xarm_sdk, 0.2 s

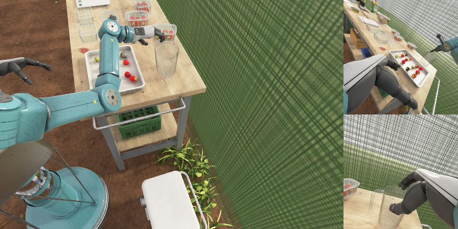R 700 -231 1037, 58 -7 -81, 45 -81 39, 55, tips 15 11 124, 21 82 125, 4 82 125. L 329 95 990, 17 -91 -37, -95 -26 20, 96, tips 15 12 123, 21 -106 124, 4 -106 125. Camera 0 -639 1611, 53 22 -82, 44 -90 5
right.set_servo_cartesian([699.6, -231.0, 1036.6, 154.5, -25.8, 40.9])
right.set_gripper_position(491)
right.move_thumb(14.5, 11.4, 123.9)
right.move_index(21.1, 81.9, 125.3)
right.move_middle(4.1, 82.0, 125.0)
left.set_servo_cartesian([329.0, 95.5, 990.0, 151.7, -65.0, -48.9])
left.set_gripper_position(850)
left.move_thumb(15.2, 11.9, 123.1)
left.move_index(21.2, -105.6, 124.3)
left.move_middle(4.0, -106.1, 125.3)

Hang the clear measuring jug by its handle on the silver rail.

right.set_servo_cartesian([703.1, -231.3, 1017.3, 154.8, -25.8, 40.5])
right.set_gripper_position(394)
right.move_thumb(15.5, 17.4, 123.9)
right.move_index(21.1, 76.9, 125.3)
right.move_middle(4.1, 77.0, 125.0)
left.set_servo_cartesian([328.8, 95.1, 990.1, 151.7, -64.9, -48.9])
